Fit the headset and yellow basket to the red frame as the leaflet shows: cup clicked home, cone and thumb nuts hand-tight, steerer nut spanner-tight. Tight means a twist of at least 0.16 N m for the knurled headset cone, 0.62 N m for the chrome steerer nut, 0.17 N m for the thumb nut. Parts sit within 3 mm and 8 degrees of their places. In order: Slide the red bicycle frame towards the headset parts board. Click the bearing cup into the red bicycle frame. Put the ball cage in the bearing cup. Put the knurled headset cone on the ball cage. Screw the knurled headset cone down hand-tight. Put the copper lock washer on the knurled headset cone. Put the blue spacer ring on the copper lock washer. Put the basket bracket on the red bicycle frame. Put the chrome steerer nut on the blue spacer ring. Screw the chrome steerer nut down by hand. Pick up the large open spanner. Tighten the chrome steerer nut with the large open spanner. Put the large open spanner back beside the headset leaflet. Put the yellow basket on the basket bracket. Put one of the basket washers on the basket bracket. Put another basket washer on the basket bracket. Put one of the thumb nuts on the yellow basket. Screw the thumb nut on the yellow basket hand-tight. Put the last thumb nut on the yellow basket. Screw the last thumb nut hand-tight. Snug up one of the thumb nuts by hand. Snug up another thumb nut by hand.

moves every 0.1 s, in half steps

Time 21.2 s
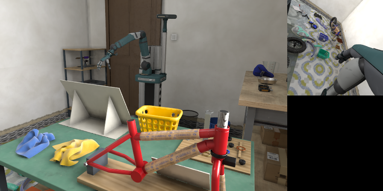C515 R399567782499600501415500448096t515488623i521606624m504606625e492482842

hold
R500496500
R500490500e500490500
R500480500e500478500
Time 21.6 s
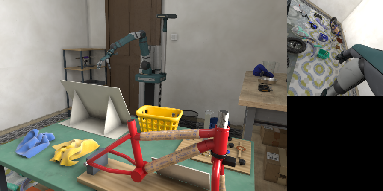C515 R399566782499600501415500448096t515488623i521606624m504606625e492481842

R500470500e500466500
R500460500e500460500
R500450500e502456502
R500444500e504456501
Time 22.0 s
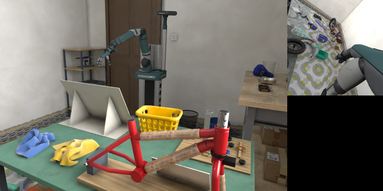C515 R399556782499600501415500448096t515488623i521606624m504606625e492473842

R500450500e502456502
R500456500e500456500
R500460500e500456500
R500458500e500456500
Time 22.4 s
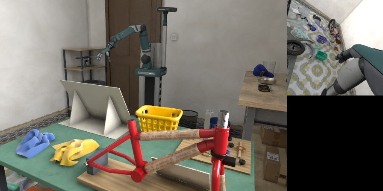C515 R399547782499600501415500448096t515488623i521606624m504606625e493464843

R500456500e500456500
R500454500e500456500
R500456500e500456500
R500458500e500458500
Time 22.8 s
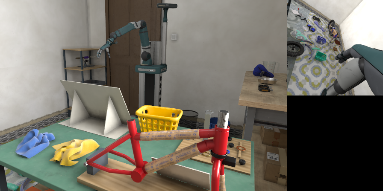C515 R399538782499600501415500448096t515488623i521606624m504606625e493455843

R500460500e500458500
R500458500e500458500
R500456500e500458500
R500456500e500458500
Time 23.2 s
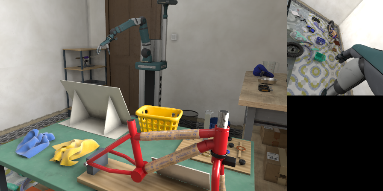C515 R399529782499600501415500448096t515488623i521606624m504606625e493446843

R500460500e500458500
R500458500e500458500
R500458500e500458500
R500458500e500458500
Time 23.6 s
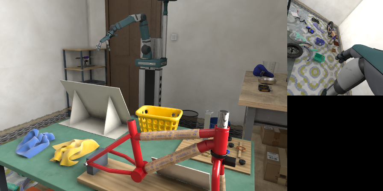C515 R399520782499600501415500448096t515488623i521606624m504606625e493437843

R500460500e500458500
R500462500e498458498
R500468500e496458499
R500478500e495466497
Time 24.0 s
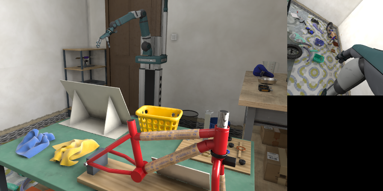C515 R399512782499600501415500448096t515488623i521606624m504606625e492428842

R500490500
hold
R500498500
hold
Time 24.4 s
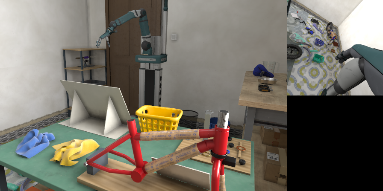C515 R399512782499600501415500448096t515488623i521606624m504606625e492426842

hold
hold
B500500503
B500500511
B500500522
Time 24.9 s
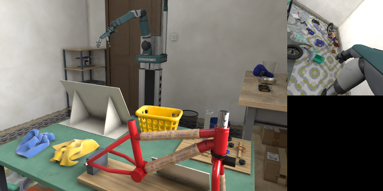C515 R400512780499600501416500446096t515488623i521606624m504606625e492426842

B500500532
B500500541
B500500551
R502500498 B500500559
